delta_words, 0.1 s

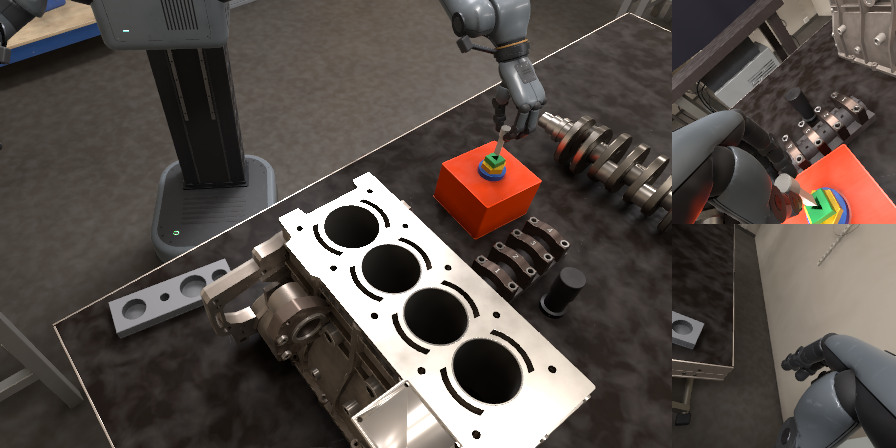R -587 621 618, 0 100 0, 10 0 -100, 96, tips 17 -13 122, 29 106 123, 6 107 125, -18 107 121. L 356 646 776, -2 100 -2, -52 1 85, 11, tips 17 -32 123, 25 -61 125, 6 -58 124, -14 -43 56. Camera 1568, 2 77 63, 100 -3 0

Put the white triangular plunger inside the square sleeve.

R right 0 L left 1 down 5 tipnear 1 ccw 1 tipleft 1 close 11t503483495i499511496m500507497r500500500
